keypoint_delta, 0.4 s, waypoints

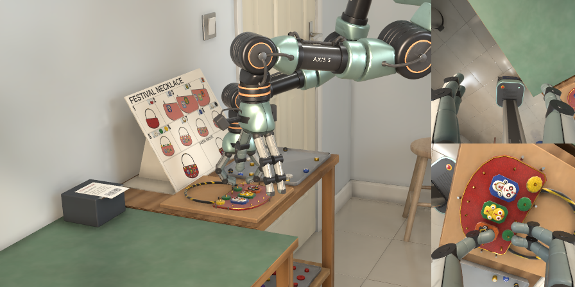R 39 657 1789, 0 100 0, -100 0 2, 24, tips 0 -21 129, 12 20 131, -12 20 131. L 59 456 1286, 0 100 0, -41 0 91, 126, tips 0 75 145, 12 -74 147, -12 -74 147. Base. Camera 699, -1 29 96, 100 4 0

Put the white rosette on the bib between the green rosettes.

R609503612505500506496501495t500500500i500499500m500499500 L500500501 B500500500
